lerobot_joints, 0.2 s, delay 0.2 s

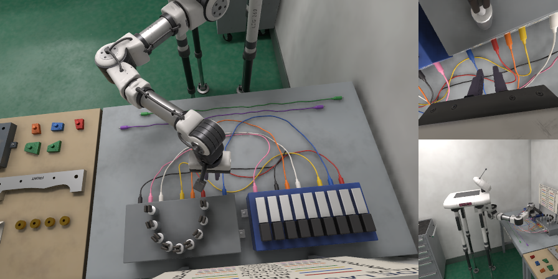R joints 47 90 -85 105 84 -90 55, 763 50 98, 15 1 -99, 5 -100 0, 22. Torso joints 609. Base. Camera 945 106 824, -38 -10 -92, -10 99 -6
{"j1.pos": 46.8, "j2.pos": 89.6, "j3.pos": -85.3, "j4.pos": 105.0, "j5.pos": 83.9, "j6.pos": -89.9, "j7.pos": 55.1, "grip.pos": 20, "t1.pos": 608.8, "forward.pos": 0.0, "left.pos": 0.0, "turn_left.pos": 0.0}

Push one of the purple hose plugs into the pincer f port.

{"j1.pos": 62.6, "j2.pos": 89.4, "j3.pos": -85.1, "j4.pos": 114.8, "j5.pos": 84.0, "j6.pos": -92.5, "j7.pos": 72.5, "grip.pos": 20, "t1.pos": 606.6, "forward.pos": -0.1, "left.pos": 0.0, "turn_left.pos": 0.0}
